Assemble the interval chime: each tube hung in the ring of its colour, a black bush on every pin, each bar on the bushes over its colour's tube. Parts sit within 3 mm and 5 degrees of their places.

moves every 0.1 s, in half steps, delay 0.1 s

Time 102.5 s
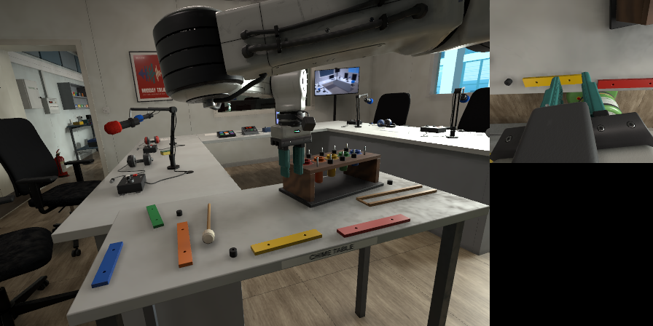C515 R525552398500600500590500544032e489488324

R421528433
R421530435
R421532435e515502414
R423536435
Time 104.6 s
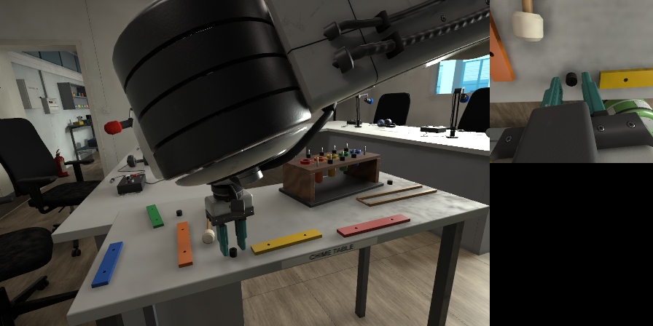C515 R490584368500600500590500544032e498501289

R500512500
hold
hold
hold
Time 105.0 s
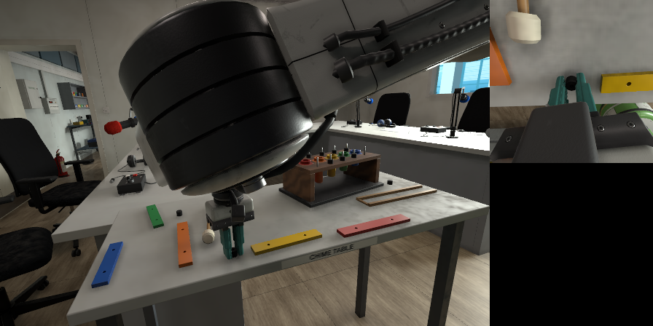C515 R490585368500600500590500544017e498502290

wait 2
R505478503
R512456510
R527438526e484466515
R542428543e479466532
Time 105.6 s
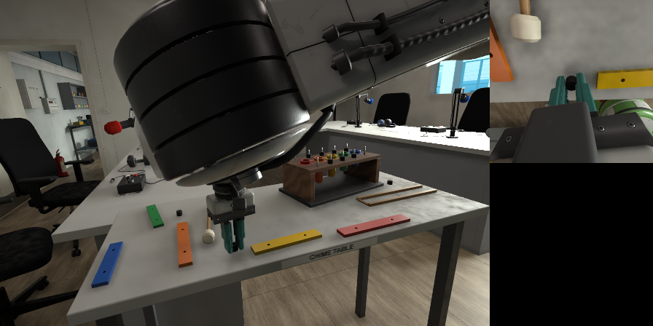C515 R492579370500600500590500544017e497498291

R555430555e476468547
R562436560
R567444565
R570448569
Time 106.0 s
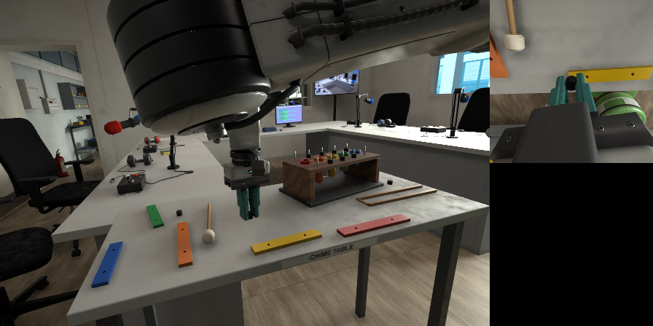C515 R502566380500600500590500544017e493493299

R570452569e483482586
R570454569
R572456570
R574460572
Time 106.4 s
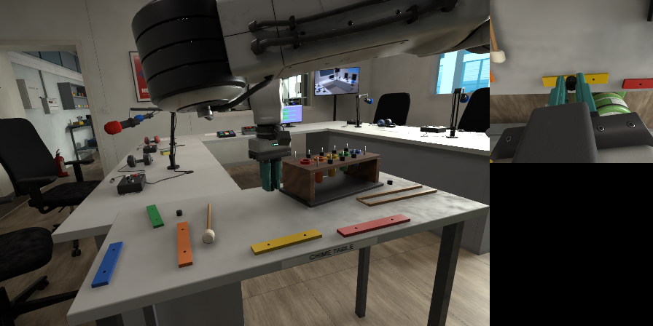C515 R519554397500600500590500544017e489490323

R572462572e507486604
R572462572e511478602
R572464572
R574468572
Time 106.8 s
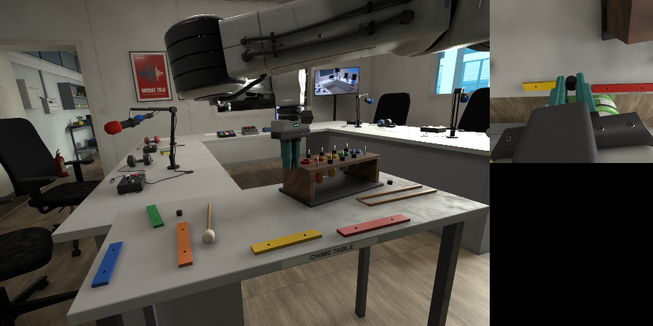C515 R535546413500600500590500544017e491486346

R575472574
R572480572e538488597
R564494563e538490583
R554506551
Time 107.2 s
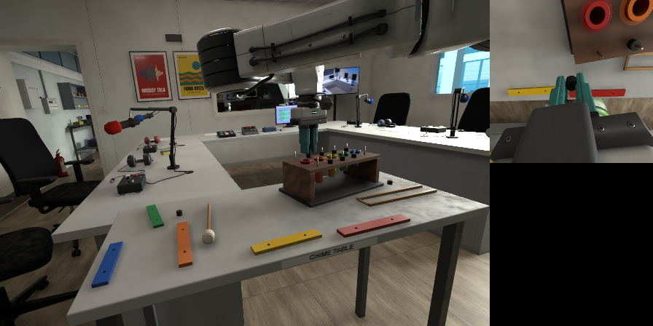C515 R550541429500600499590500544017e499484367

R532516533
R515520516
R505514503
hold
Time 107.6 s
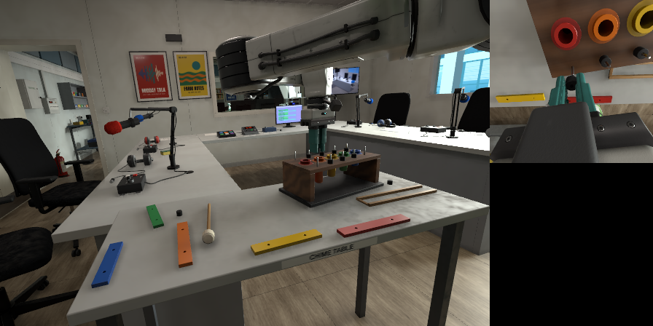C515 R557544435500600500590500544017e503486372

R500500500
hold
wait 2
R500504498
R500510498
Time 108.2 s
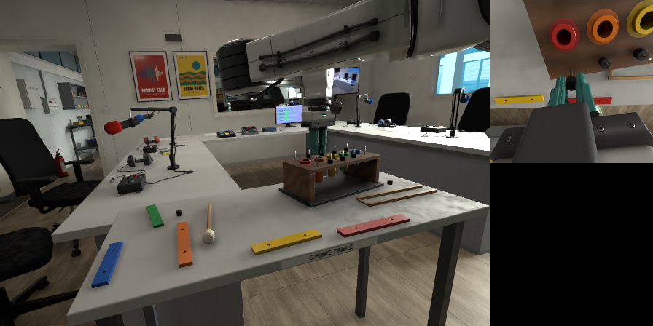C515 R557545435500600500590500544017e503486372

R500518498
R502524500
R502530500
R500536498
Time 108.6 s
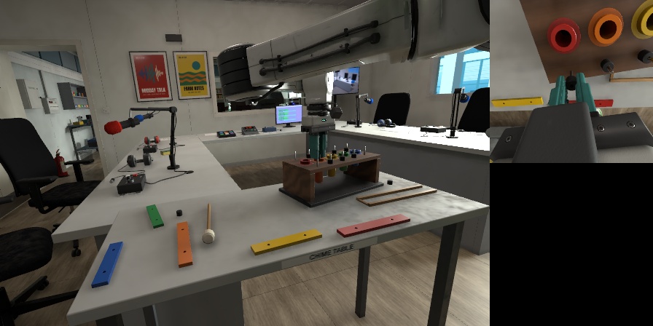C515 R557549435500600500590500544017e503488372

R500528498
R500520498500500500515
R500512500
R500506498
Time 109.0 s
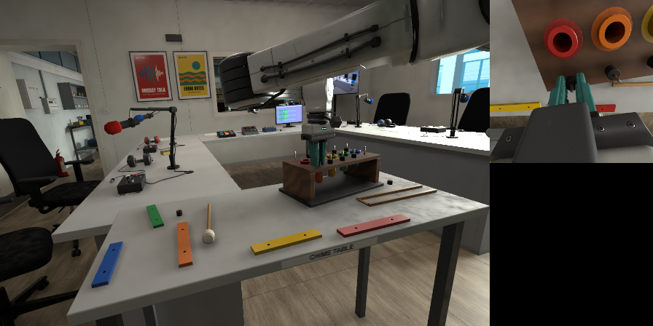C515 R557555435500600500590500544017e503492371

hold
hold
hold
hold
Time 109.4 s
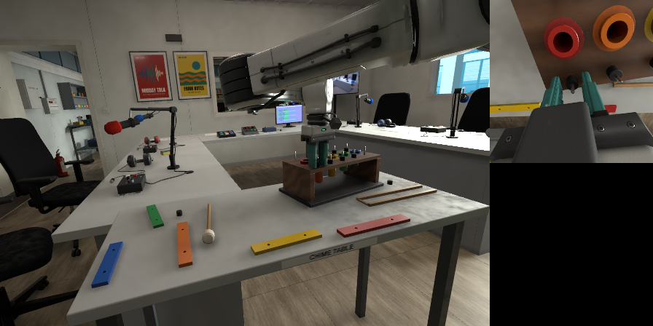C515 R556555434500600500590500544032e503493371

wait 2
R502480502e501482506
R507458503500498500500e502470510
R528442511500494500500e511468524
R553438521500490500500e527468546
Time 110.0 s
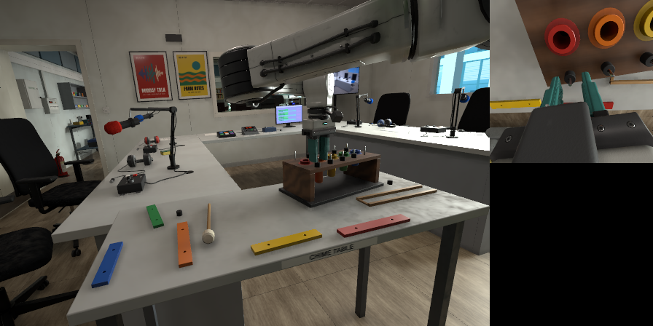C515 R559547435500600500589500546032e504488374

R574448529500486500500e542474561
R587462533500486500500e556480571
R594476538498486500500e567488575
R599484539500486500500e570490571
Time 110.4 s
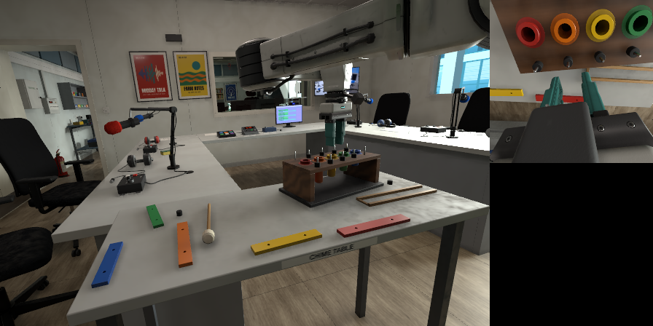C515 R577539443500600500584500555032e515483389

R599490539500486500500e573496564
R598494537500486500500e578500561
R598500537500486500500e581500556
R599504539502486500500e585498552
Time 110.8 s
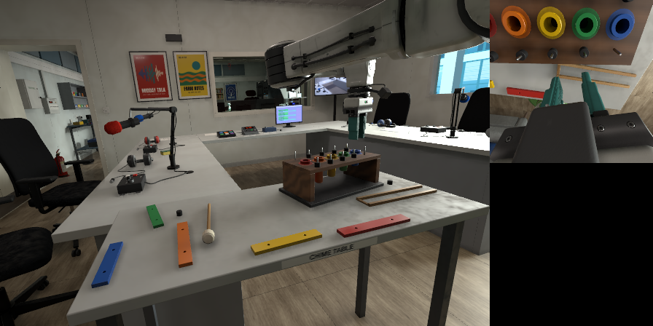C515 R599537451500600499577501564032e532482402

R597510539502486500500e588504545
R594520538500486500500e591506540
R592532534500486500500
R587546533502486500500
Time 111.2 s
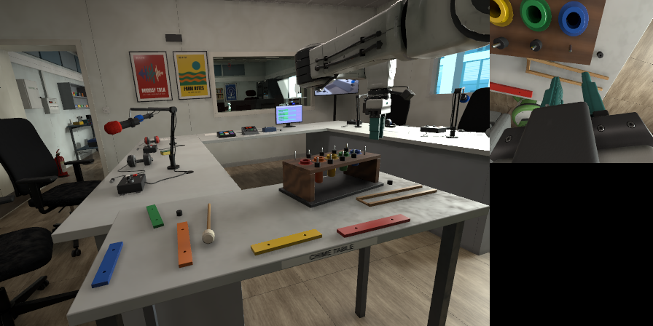C515 R617541459500600499571501571032e547483410

R577562531502486500500
R562578525502486500500
R544590518502486500500e553540502
R528594511502486498500
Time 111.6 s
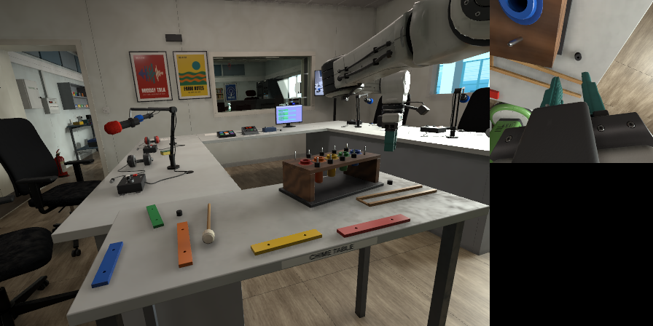C515 R632555465500600499563501578032e566490414

R513588504502488498500
R502574502502490500500
R500552500
R500532500
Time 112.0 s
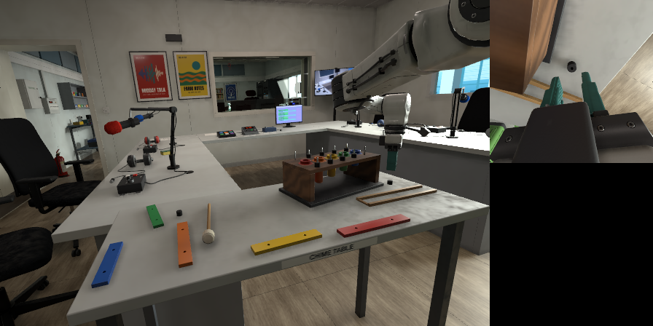C515 R635572466500600500556500583032e573499413

R498516500
hold
hold
hold
R500508500
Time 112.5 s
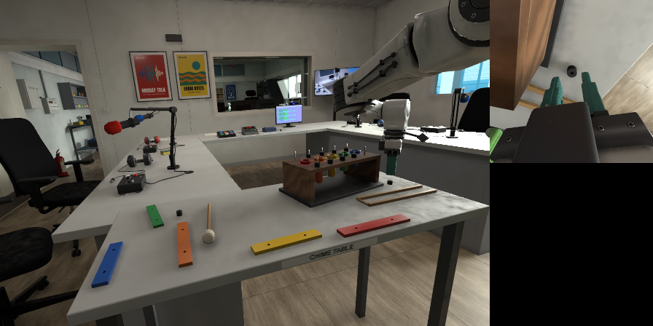C515 R635575466500600500556500583032e573502413

R500518500
R502528500
R502534500
R502532500
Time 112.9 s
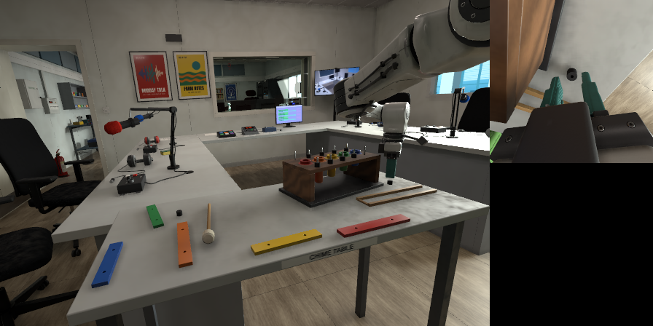C515 R635580466500600500556500583032e575505412

R500522500500500500468
R500516500
R500510500e504498501
R500504500
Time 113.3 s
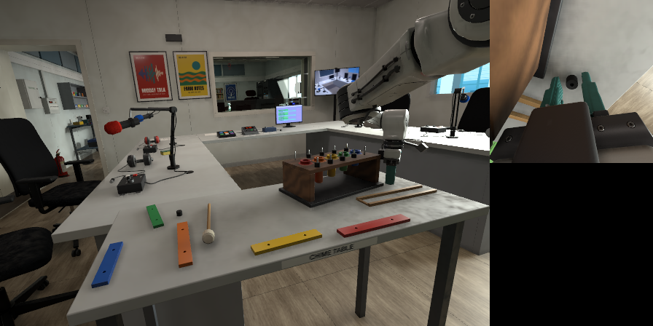C515 R635585466500600500556500583032e576506411

hold
hold
hold
hold
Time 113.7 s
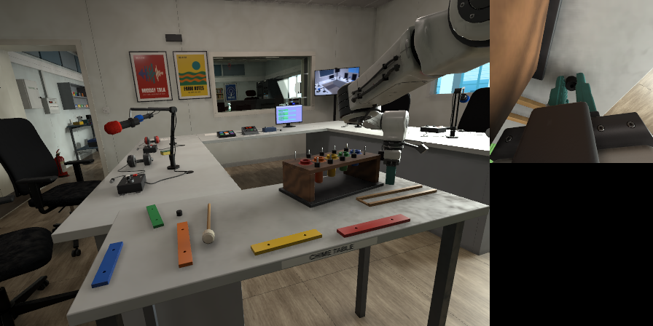C515 R635585466500600500556500583017e576506412

hold
R500478500
R500450500
R496420501500510500500
R494400499500522500500
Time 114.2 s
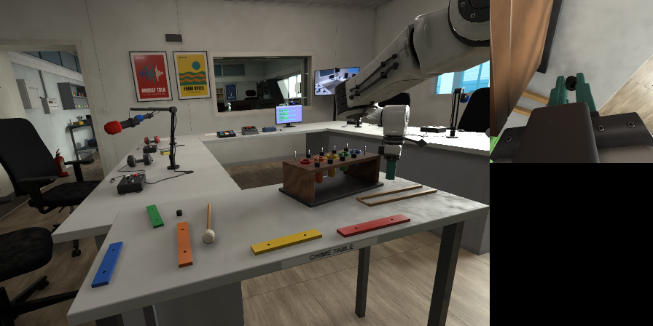C515 R635576466500600500558500581017e573501413

R486390499500528500500e467442510
R473392499498530500500e465438508
R457396500498530500500e454440502
R445406498498530500500
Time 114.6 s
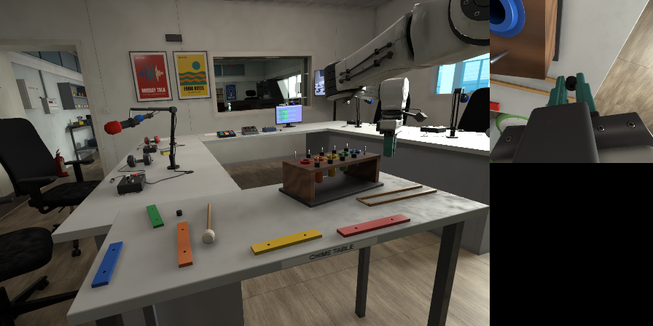C515 R629552466500600500575500567017e564489414

R429420499500530500500
R420440498500528500500
R426474497500524500500
R442506496498520500500
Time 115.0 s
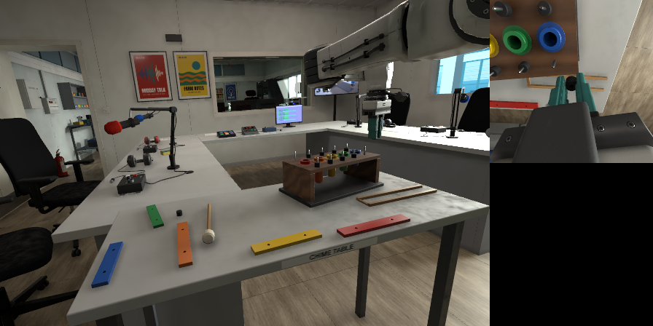C515 R615540465500600501586499551017e553483412

R465522498498512500500
R486524501500506502500e491506496
R498516500
R500506500
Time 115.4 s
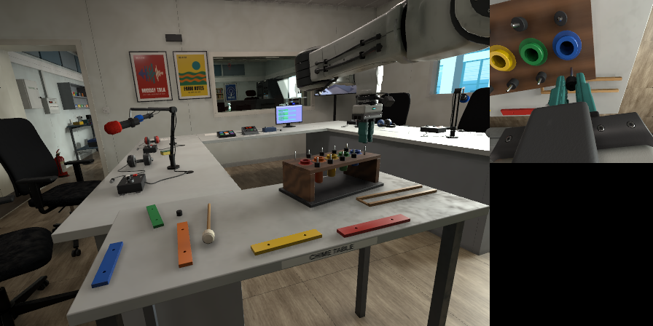C515 R609544465500600500590500544017e547485410

hold
hold
R502504498
R504510497
